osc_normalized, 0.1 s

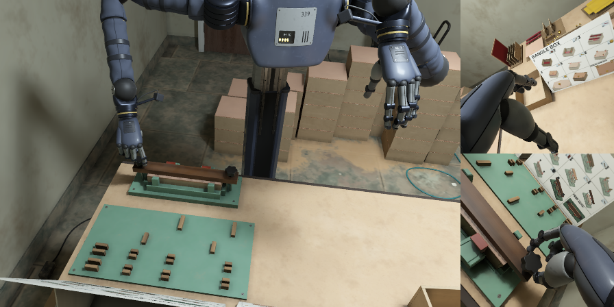R 279 -507 105, 0 1 -100, 100 8 0, 12, tips 1 28 124, 31 67 126, 6 45 69, -10 42 62, -22 41 56. L 576 61 463, 0 0 -100, -100 0 0, 96, tips 15 12 123, 21 -106 124, 4 -106 125, -13 -107 122, -28 -104 102. Base. Camera 1207 -367 902, -75 13 -65, 14 99 3

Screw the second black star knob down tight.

[0.000, 0.000, 0.000, 0.000, 0.000, 0.000, 0.97, 0.013, -0.002, -0.003, -0.012, 0.001, 0.000, 0.000, 0.000, 0.000, 0.000, 0.000, 0.000, 0.000, 0.000, 0.000, 0.000, 0.000, 0.000, 0.000, 0.000, 0.000, -1.00, 0.000, 0.000, 0.000, 0.000, 0.000, 0.000, 0.000, 0.000, 0.000, 0.000, 0.000, 0.000, 0.000, 0.000, 0.000, 0.000, 0.000, 0.000]
